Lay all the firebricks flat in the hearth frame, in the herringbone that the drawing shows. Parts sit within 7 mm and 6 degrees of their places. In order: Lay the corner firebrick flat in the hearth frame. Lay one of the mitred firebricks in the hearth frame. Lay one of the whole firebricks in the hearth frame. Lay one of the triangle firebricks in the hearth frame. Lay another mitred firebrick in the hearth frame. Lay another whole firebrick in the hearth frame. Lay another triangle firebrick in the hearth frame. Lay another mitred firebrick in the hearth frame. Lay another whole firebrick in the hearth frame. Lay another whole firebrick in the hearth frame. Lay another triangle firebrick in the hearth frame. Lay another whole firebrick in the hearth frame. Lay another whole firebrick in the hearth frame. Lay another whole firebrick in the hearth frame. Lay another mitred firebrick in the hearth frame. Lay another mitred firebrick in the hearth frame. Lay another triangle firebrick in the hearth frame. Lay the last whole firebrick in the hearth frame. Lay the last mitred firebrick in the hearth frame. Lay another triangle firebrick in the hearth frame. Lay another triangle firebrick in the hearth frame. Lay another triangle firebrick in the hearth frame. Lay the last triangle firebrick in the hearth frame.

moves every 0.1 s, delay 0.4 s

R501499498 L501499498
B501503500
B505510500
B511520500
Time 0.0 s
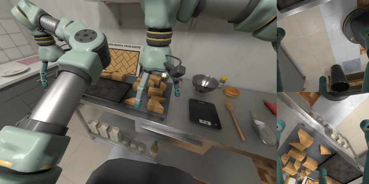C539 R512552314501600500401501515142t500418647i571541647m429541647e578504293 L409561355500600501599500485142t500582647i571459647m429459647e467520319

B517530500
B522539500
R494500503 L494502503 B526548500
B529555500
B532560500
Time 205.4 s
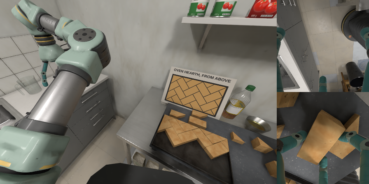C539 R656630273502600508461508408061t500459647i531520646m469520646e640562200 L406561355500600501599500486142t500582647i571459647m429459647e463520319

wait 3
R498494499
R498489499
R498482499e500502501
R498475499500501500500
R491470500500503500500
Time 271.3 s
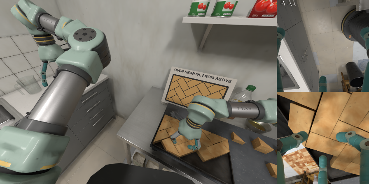C539 R558624305499600499600501509060t500460646i532518646m468518646e624554278 L407561354500600501599500486142t500582647i571459647m429459647e464520319

R573500505500523499500i499499501m501499501
R573500504500523499500i498499500m502499500
R572500506500523499500t500502501i499499501m501499501
R571500506500523499500t500502499i497498499m503498499
R568500506500522499500t500506498i493496498m507496498
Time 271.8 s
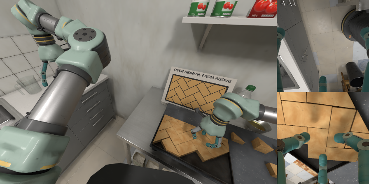C539 R581624308498600499599502483049t500465646i527516646m473516645e634554262 L407561354500600501599500486142t500582647i571459647m429459647e464520319

R564500505500520499500t500501500i499500500m501500500
R558500505500518500500t500503500i497498499m503498499
R552499506500517500500t500500501i500500501m500500501
R545499505501515500500
R539500503501513499500t500503499i495497499m505497499
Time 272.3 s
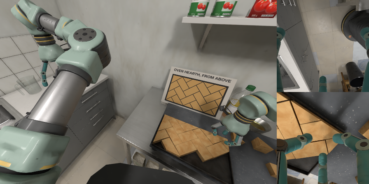C539 R608624311498600499589501455042t500470646i525514646m475514646e639555249 L407561355500600501599500486142t500582647i571459647m429459647e464520319

R531504502501510499500t500500501i500500501m500500501
R523509501500508499500t500503499i496498499m504498499
R514513501t500501501i502501501m498501501
R507513501t500502499i497498499m503498499
R501511501t500500501i502501501m498501501
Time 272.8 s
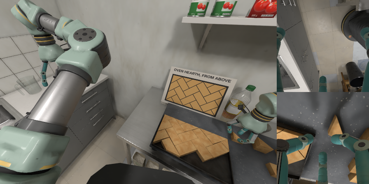C539 R628625313498600500577502437037t500472646i522513646m478513646e640555244 L406561355500600501599500486142t500582647i571459647m429459647e464520319

R499507501
R498503500
hold
hold
hold
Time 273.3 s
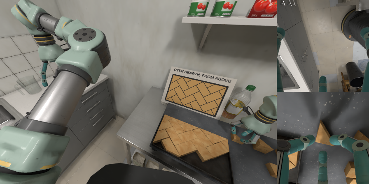C539 R634630314498600500573501432033t500474646i521512646m480512646e640557245 L406561355500600501599500486142t500582647i571459647m429459647e464520319

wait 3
R498498499
hold
hold
R498499499
R498501499
R498504499
R499505499
R499505499
R499505500
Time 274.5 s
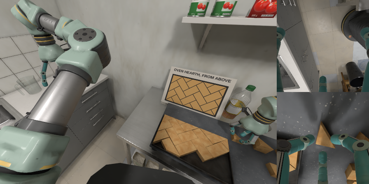C539 R634631314499600500573501432035t500474647i522513647m478513647e640557245 L406561355500600501599500486142t500582647i571459647m429459647e464520319

R499504500
R499504500
R499504499
R499504498
R499504498
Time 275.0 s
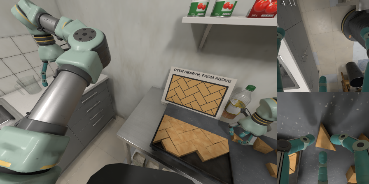C539 R634633314498600500573501432035t500474647i522513647m478513647e640558246 L406561355500600501599500486142t500582647i571459647m429459647e464520319

hold
hold
hold
hold
Rt500505500i496498500m503498500
